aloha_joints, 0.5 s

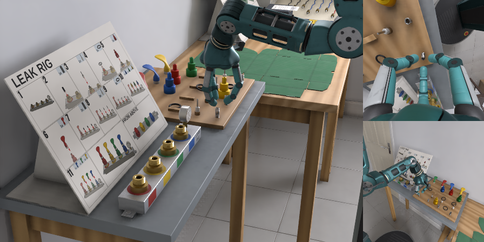R joints 16 -13 113 -29 -73 -131, 322 -122 54, 0 0 -100, -46 89 0, 25, tips 0 -21 152, 18 10 152, -18 10 152. Torso joints 842. Base. Camera 262 1167 605, 11 -90 -43, -99 -12 0
[0.277, -0.235, 1.981, -0.513, -1.270, -2.288, 0.17, 0.000, -0.021, 0.152, 0.018, 0.010, 0.152, -0.018, 0.010, 0.152, 0.842, 0.000, 0.000, 0.000]

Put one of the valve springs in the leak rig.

[0.283, -0.232, 1.900, -0.525, -1.198, -2.252, 0.15, 0.000, -0.020, 0.152, 0.017, 0.010, 0.152, -0.017, 0.010, 0.152, 0.842, 0.000, 0.000, 0.000]
